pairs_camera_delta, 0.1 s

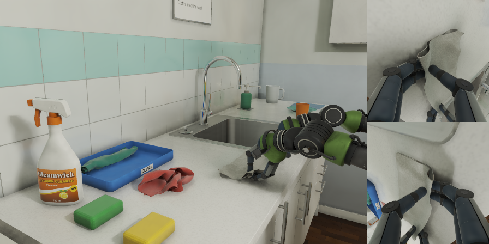R 310 118 1033, -53 79 31, 82 57 -4, 4, tips 0 -11 144, 12 11 146, -12 10 146. L 213 152 889, -33 71 62, -49 -69 53, 2, tips 0 10 145, 12 -9 146, -12 -9 146. Base. Camera 381, 1 -97 -24

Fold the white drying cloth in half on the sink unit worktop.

R: position x=+1 y=-4 z=-6 grip=+20 thumb thumb_x=+0 thumb_y=-14 thumb_z=+1 index index_x=+0 index_y=+13 index_z=+1 middle middle_x=+0 middle_y=+13 middle_z=+1 | L: position x=+4 y=-5 z=-1 grip=+19 thumb thumb_x=+0 thumb_y=+13 thumb_z=+1 index index_x=+0 index_y=-12 index_z=+1 middle middle_x=+0 middle_y=-13 middle_z=+1 | base forward=+0 left=+0 turn_left=+0.0
